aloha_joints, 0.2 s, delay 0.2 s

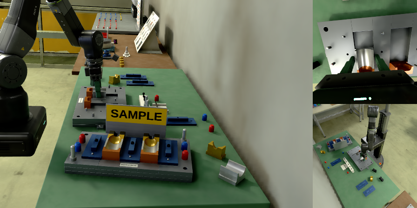R joints -48 32 115 -11 29 57, 372 219 913, 12 0 -99, 0 -100 0, 62. Torso joints 487. Base. Camera 423 -1146 1412, 13 92 -37, 99 -12 6
[-0.834, 0.564, 1.999, -0.186, 0.504, 0.992, 0.56, 0.487, 0.000, 0.000, 0.000]

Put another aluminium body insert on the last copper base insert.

[-0.835, 0.537, 1.998, -0.179, 0.524, 0.984, 0.62, 0.487, 0.000, 0.000, 0.000]
